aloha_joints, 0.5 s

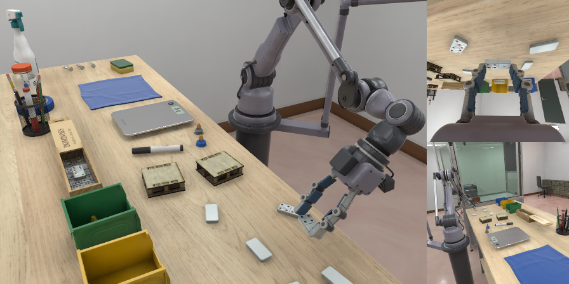R joints -37 37 118 -37 93 94, 508 206 62, 31 -51 -80, 85 52 0, 50. Camera 1057 182 529, -83 -25 -51, -29 96 0
[-0.647, 0.652, 2.065, -0.643, 1.629, 1.647, 0.47]

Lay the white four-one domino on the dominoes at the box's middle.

[-0.615, 0.588, 2.053, -0.648, 1.610, 1.621, 0.38]
